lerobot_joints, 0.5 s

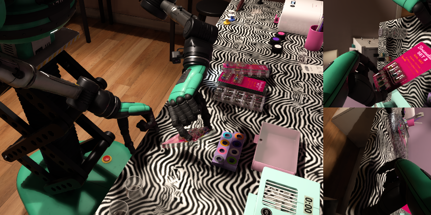R joints -64 141 29 130 -8 -38 69, 408 -100 23, 48 -15 -87, 30 95 0, 58, tips 15 -3 124, 15 96 125, 6 44 74, -10 40 66, -21 39 60. L joints 65 14 -62 81 79 -52 -85, 556 -136 146, 57 -34 -75, 50 87 -2, 27, tips 15 -18 125, 14 -75 125, 6 -45 63, -10 -43 56, -22 -42 51. Torso joints 230. Camera 658 -595 614, -28 70 -66, 93 37 0
{"right_j1.pos": -64.4, "right_j2.pos": 140.6, "right_j3.pos": 29.1, "right_j4.pos": 129.7, "right_j5.pos": -8.0, "right_j6.pos": -38.0, "right_j7.pos": 69.3, "right_grip.pos": 60, "right_thumb_x.pos": 15.2, "right_thumb_y.pos": -2.9, "right_thumb_z.pos": 124.3, "right_index_x.pos": 15.2, "right_index_y.pos": 96.5, "right_index_z.pos": 125.3, "right_middle_x.pos": 6.2, "right_middle_y.pos": 43.8, "right_middle_z.pos": 73.8, "right_ring_x.pos": -9.7, "right_ring_y.pos": 40.1, "right_ring_z.pos": 66.0, "right_little_x.pos": -21.1, "right_little_y.pos": 39.1, "right_little_z.pos": 59.7, "left_j1.pos": 65.3, "left_j2.pos": 14.2, "left_j3.pos": -61.7, "left_j4.pos": 81.0, "left_j5.pos": 79.4, "left_j6.pos": -52.5, "left_j7.pos": -85.0, "left_grip.pos": 28, "left_thumb_x.pos": 15.1, "left_thumb_y.pos": -18.3, "left_thumb_z.pos": 124.5, "left_index_x.pos": 14.2, "left_index_y.pos": -75.2, "left_index_z.pos": 125.4, "left_middle_x.pos": 6.2, "left_middle_y.pos": -45.2, "left_middle_z.pos": 62.6, "left_ring_x.pos": -9.9, "left_ring_y.pos": -43.5, "left_ring_z.pos": 55.7, "left_little_x.pos": -22.1, "left_little_y.pos": -42.2, "left_little_z.pos": 51.0, "t1.pos": 230.3}

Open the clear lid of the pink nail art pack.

{"right_j1.pos": -64.4, "right_j2.pos": 140.7, "right_j3.pos": 29.1, "right_j4.pos": 129.7, "right_j5.pos": -7.9, "right_j6.pos": -38.0, "right_j7.pos": 69.3, "right_grip.pos": 61, "right_thumb_x.pos": 15.3, "right_thumb_y.pos": -3.2, "right_thumb_z.pos": 124.3, "right_index_x.pos": 15.2, "right_index_y.pos": 96.2, "right_index_z.pos": 125.5, "right_middle_x.pos": 6.2, "right_middle_y.pos": 43.5, "right_middle_z.pos": 74.0, "right_ring_x.pos": -9.7, "right_ring_y.pos": 40.1, "right_ring_z.pos": 66.1, "right_little_x.pos": -20.8, "right_little_y.pos": 39.2, "right_little_z.pos": 59.1, "left_j1.pos": 57.6, "left_j2.pos": 19.7, "left_j3.pos": -56.8, "left_j4.pos": 88.5, "left_j5.pos": 85.3, "left_j6.pos": -43.6, "left_j7.pos": -107.0, "left_grip.pos": 12, "left_thumb_x.pos": 16.8, "left_thumb_y.pos": -39.4, "left_thumb_z.pos": 119.6, "left_index_x.pos": 17.0, "left_index_y.pos": -56.2, "left_index_z.pos": 121.4, "left_middle_x.pos": 6.2, "left_middle_y.pos": -45.4, "left_middle_z.pos": 63.3, "left_ring_x.pos": -10.0, "left_ring_y.pos": -43.2, "left_ring_z.pos": 55.8, "left_little_x.pos": -21.8, "left_little_y.pos": -42.2, "left_little_z.pos": 51.0, "t1.pos": 230.2}
